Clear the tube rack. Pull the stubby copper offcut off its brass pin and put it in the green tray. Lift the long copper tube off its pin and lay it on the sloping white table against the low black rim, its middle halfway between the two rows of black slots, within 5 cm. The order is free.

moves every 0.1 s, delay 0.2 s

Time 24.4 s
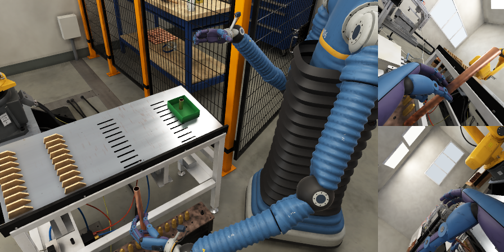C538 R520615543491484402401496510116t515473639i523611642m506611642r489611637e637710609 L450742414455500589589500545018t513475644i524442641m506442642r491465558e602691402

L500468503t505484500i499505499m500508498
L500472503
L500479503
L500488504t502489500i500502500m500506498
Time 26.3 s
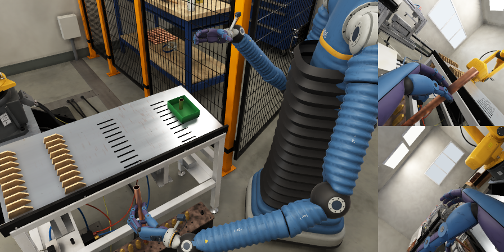C538 R520615543491484402401496510116t515473639i523611642m506611642r489611637e637710609 L450728414455500589589500545019t515476644i523442642m506442641r491467563e608688395

Lt500505500i500495500m500495500r500501506
Lt500501500
Lr500500503
L501501501
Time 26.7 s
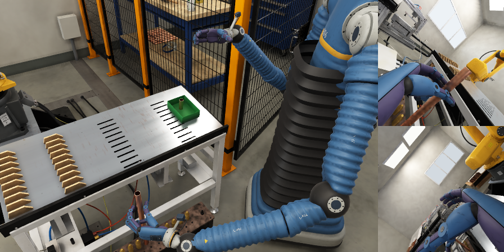C538 R520615543491484402401496510116t515473639i523611642m506611642r489611637e637710609 L450728414455500589589500545038t515485644i523433642m506432642r491468568e608689395

L501509501
L500517501
L500522501
L500525502
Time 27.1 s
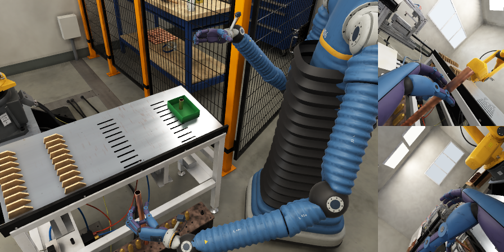C538 R521615543491484402401496510116t515473639i523611642m506611642r489611637e637710609 L450731414455500589589500545038t515485644i523433642m506432642r491468570e606689398

L500526502
L499523501
L500518501500500500500
L500510501
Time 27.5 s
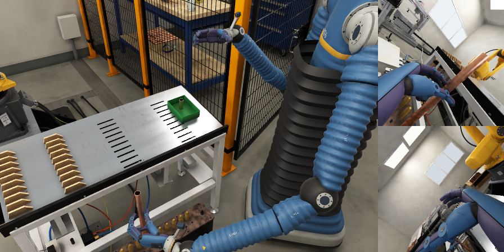C538 R520615543491484402401496510116t515473639i523611642m506611642r489611637e637710609 L449743415455500589589500545038t515485644i523433642m506432642r491468570e599691404

L501504501
hold
hold
hold
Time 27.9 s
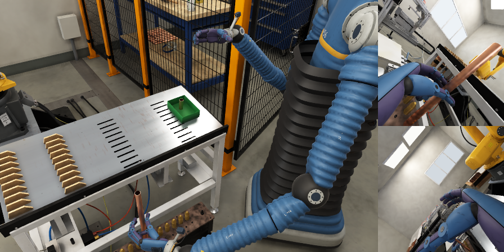C538 R520615543491484402401496510116t515473639i523611642m506611642r489611637e637710609 L449748415455500589589500545038t515485644i523433642m506432642r491468570e597691406

Lt499498500i500501500m501502500
Lt499495500i500504500m501505500
Lt500495500m500505500
Lt500495500i500504500m500505500
Lt500495500i500504500m500505500
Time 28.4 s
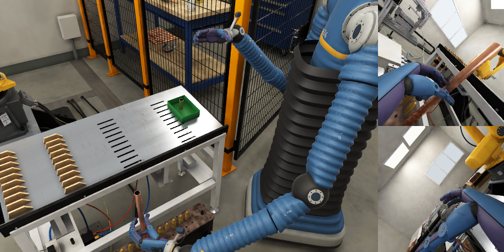C538 R520615543491484402401496510116t515473639i523611642m506611642r489611637e637710609 L449748415455500589589500545030t515481644i523436642m507437642r491468570e597691406

Lt500499500i500504500m500505500
Lt500501500i500504500m500501500
Lt500498500i501500500m500501499
Lt501491500i500501499m500503498r500500499
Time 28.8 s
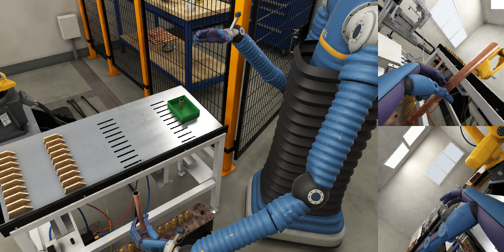C538 R520615543491484402401496510116t515473639i523611642m506611642r489611637e637710609 L449748415455500589589500545025t515480644i523440642m507441643r491468570e597691406

Lt501484500i499504498m500506497r500500496
Lt501482500i498507498m499509497
Lt501485500m499509496r500500496
Lt501486500i499509497m499511496r500499496
Li499510497
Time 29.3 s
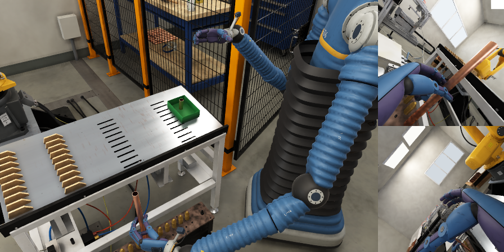C538 R520615543491484402401496510116t515473639i523611642m506611642r489611637e637710609 L449748415455500589589500545020t515474645i523439642m506440643r491468567e597691406

Lr500499497
L501497500i499509497r500499497
L503494501
L505489502t501485499r500499497e508503499
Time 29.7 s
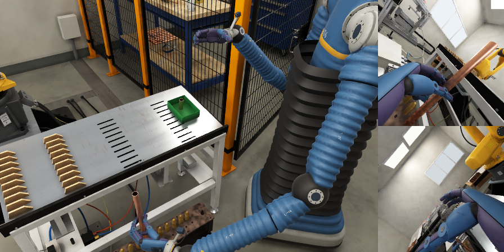C538 R520615543491484402401496510116t515473639i523611642m506611642r489611637e637710609 L449748415455500589589500545019t515474645i523440642m506441643r491467562e597691406

L504483502
L502480502r500499498
L501477500
L501477500
